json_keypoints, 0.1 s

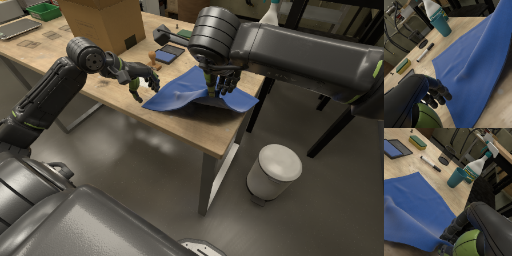R 455 184 1028, 6 4 -100, 99 11 6, 1, tips 14 35 125, 20 51 126, 3 51 126, -13 47 121, -27 49 109. L 432 408 935, 10 -2 -100, -97 21 -10, 50, tips 15 -15 124, 21 -79 125, 4 -79 125, -13 -80 121, -28 -82 109. Camera 88 41 1343, 55 31 -78, 50 -87 0
{"right": {"points": [448.2, 178.7, 1147.6, 444.4, 182.5, 1027.2, 465.4, 184.9, 1028.5], "thumb": [14.2, 34.7, 124.9], "index": [19.7, 51.3, 125.7], "middle": [3.3, 50.5, 125.9], "ring": [-12.5, 47.0, 121.2], "little": [-27.3, 48.8, 109.3]}, "left": {"points": [420.1, 410.4, 1054.3, 397.8, 415.4, 931.4, 465.8, 400.7, 938.4], "thumb": [14.6, -14.5, 124.0], "index": [21.5, -79.5, 125.3], "middle": [4.2, -79.4, 124.8], "ring": [-12.8, -80.1, 121.3], "little": [-27.6, -82.0, 109.4]}}

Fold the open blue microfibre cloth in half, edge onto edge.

{"right": {"points": [448.2, 178.6, 1147.7, 444.9, 182.5, 1027.4, 464.8, 184.8, 1028.6], "thumb": [17.0, 53.9, 118.2], "index": [19.8, 39.6, 121.2], "middle": [4.4, 44.8, 123.3], "ring": [-12.5, 47.3, 121.6], "little": [-27.2, 48.8, 109.3]}, "left": {"points": [419.8, 409.6, 1045.9, 397.6, 414.5, 923.0, 465.4, 399.8, 929.9], "thumb": [14.7, -14.6, 124.1], "index": [21.4, -79.5, 125.3], "middle": [4.2, -79.5, 124.8], "ring": [-12.7, -80.2, 121.2], "little": [-27.0, -82.2, 109.5]}}
